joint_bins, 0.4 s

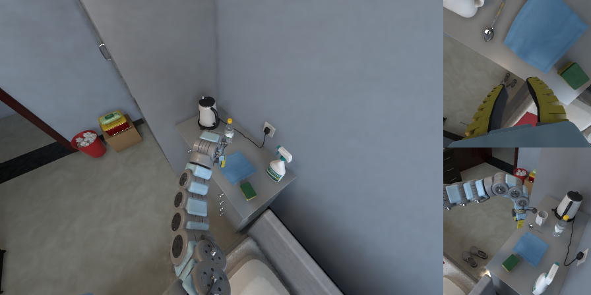R joints -21 12 -29 17 -48 -37 -13, 464 456 976, 0 0 -100, 79 -61 0, 41. Torso joints 422. Base. Camera 257 62 1761, 30 50 -81, 86 -51 0

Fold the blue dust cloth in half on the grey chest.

128 128 128 128 128 128 128 110 128 123 197 101
